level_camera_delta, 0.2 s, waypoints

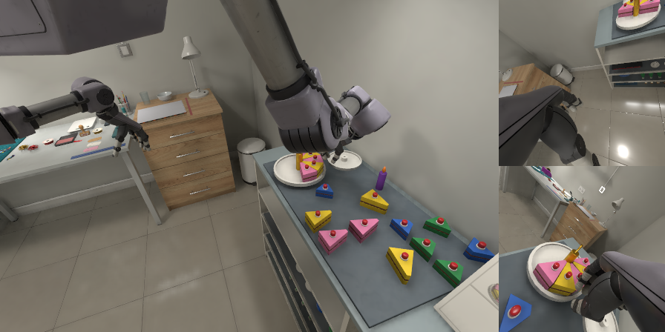R 230 492 691, 0 100 8, -55 -6 83, 16, tips 15 31 124, 22 62 125, 5 62 126, -11 40 66, -27 38 59. L -455 392 700, -19 94 -28, -49 -34 -81, 96, tips 15 12 123, 26 -105 124, 5 -106 125, -16 -106 122, -40 -102 103. Base. Camera 604, -6 58 81, 99 11 0

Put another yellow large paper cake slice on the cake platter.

R528502458497498500499t500500500i500500500m500500500r500500500l500500501 L500500500500500500500
